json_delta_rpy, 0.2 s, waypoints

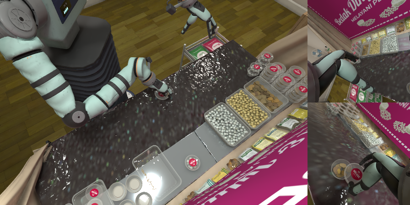R 462 -122 37, 6 16 -98, 94 -34 0, 39, tips 13 4 98, 13 74 99, 6 37 56. L 561 -24 317, 0 0 -100, -100 0 0, 81, tips 13 10 103, 18 -89 104, 3 -89 105. Camera 509 -573 775, -9 47 -88, 98 19 0

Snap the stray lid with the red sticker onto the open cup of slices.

{"right": {"position": {"x": 1.0, "y": 2.9, "z": -0.1}, "rotation": {"roll": 0.3, "pitch": -0.3, "yaw": 0.0}, "grip": 0.29, "thumb": {"thumb_x": 0.0, "thumb_y": 3.1, "thumb_z": 0.5}, "index": {"index_x": 0.2, "index_y": -3.3, "index_z": 0.0}, "middle": {"middle_x": 0.0, "middle_y": 0.0, "middle_z": -0.1}}, "left": {"position": {"x": -0.2, "y": -0.2, "z": 0.0}, "rotation": {"roll": 0.0, "pitch": -0.1, "yaw": 0.0}}}
